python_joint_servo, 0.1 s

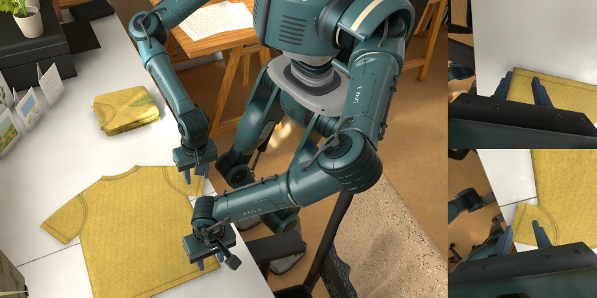R joints 65 10 -103 88 -115 73 7, 375 15 34, 0 -1 -100, 98 -21 0, 41. L joints 83 36 -124 79 92 -52 -58, 488 247 33, -1 0 -100, 98 -20 -1, 41. Torso joints 430. Base. Camera 725 611 931, -40 -53 -75, -81 59 1
right.servo_j([1.142, 0.178, -1.800, 1.535, -2.001, 1.279, 0.115])
right.gripper.move(0.041)
left.servo_j([1.447, 0.626, -2.162, 1.376, 1.605, -0.906, -1.005])
left.gripper.move(0.041)
torso.move(0.430)
base.move(0.000, 0.000, 0.000)

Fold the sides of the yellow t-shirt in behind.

right.servo_j([1.118, 0.168, -1.814, 1.498, -2.020, 1.252, 0.104])
left.servo_j([1.408, 0.606, -2.156, 1.335, 1.599, -0.885, -1.015])
